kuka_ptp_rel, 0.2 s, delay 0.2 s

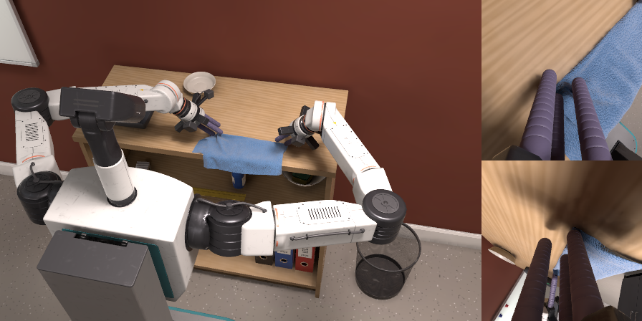R joints 69 74 105 107 87 65 36, 615 -273 406, 28 54 -79, -37 -70 -61, 24. L joints 87 38 86 108 -86 -56 -124, 615 -44 407, 28 -54 -79, -58 -76 31, 24. Torso joints 702. Camera -610 -492 1731, 63 19 -75, 23 -97 -6

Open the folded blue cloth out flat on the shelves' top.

R: PTP_REL {A1 0.12, A2 -2.90, A3 0.69, A4 -4.33, A5 -0.27, A6 1.55, A7 -1.97}
R: GRIP(24.5)
L: PTP_REL {A1 -0.45, A2 -1.73, A3 0.71, A4 -4.25, A5 2.26, A6 -0.18, A7 -3.43}
L: GRIP(24.7)
